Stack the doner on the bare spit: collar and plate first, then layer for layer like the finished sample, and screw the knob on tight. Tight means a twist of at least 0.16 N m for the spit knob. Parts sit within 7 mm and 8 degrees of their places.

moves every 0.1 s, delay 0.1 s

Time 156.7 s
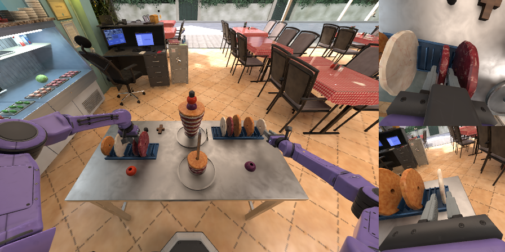C545 R627659395500537593600500500024e620598271 L416658373500600510600500498028e397561297 E500545

hold
L500500500500500500493
hold
L500500500500500500494
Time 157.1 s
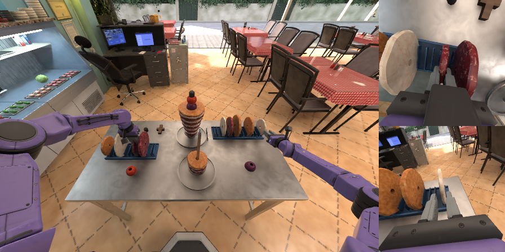C545 R627659395500537593600500500024e620598271 L416657373500600510600500498016e397561297 E500545

hold
L500500500500500500494
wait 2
L500499500
L500496499
L500489498
L500480497e494492493
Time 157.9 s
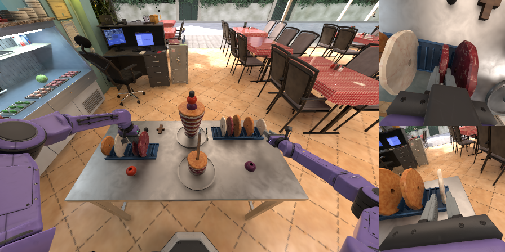C545 R627659395500537593600500500024e620598271 L416657373500600510600500498016e397560297 E500545

L500471496
L500464496501501500500
L499456496503502499500
L499451495505503499500
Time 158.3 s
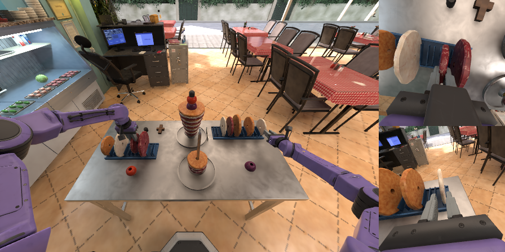C545 R627658395500537593600500500024e620598271 L416647372500599510600500498016e395556293 E500545

L500446494506505499500e484478474
L500444494507506499500e483481472
L504446494509506497500e482485472
L509451495510506495500e482489472
